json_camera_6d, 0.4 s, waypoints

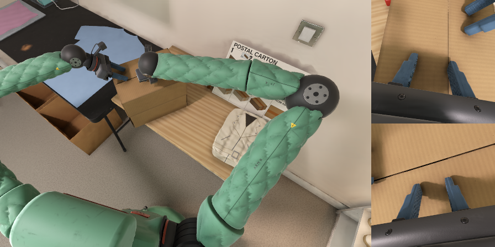R -161 -213 884, -18 -3 98, 93 -34 16, 41. L -288 -231 895, 68 13 72, 33 82 -47, 52. Camera 1703, -2 -49 -87
{"right": {"position": [-0.161, -0.213, 0.884], "rotation": [-0.328, -0.941, -0.088, 0.927, -0.338, 0.164], "gripper": 0.041}, "left": {"position": [-0.288, -0.231, 0.895], "rotation": [0.650, -0.556, -0.517, 0.331, 0.821, -0.466], "gripper": 0.052}}

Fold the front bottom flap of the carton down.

{"right": {"position": [-0.160, -0.212, 0.886], "rotation": [-0.328, -0.941, -0.086, 0.927, -0.338, 0.162], "gripper": 0.040}, "left": {"position": [-0.276, -0.207, 0.883], "rotation": [0.650, -0.557, -0.517, 0.330, 0.820, -0.468], "gripper": 0.089}}
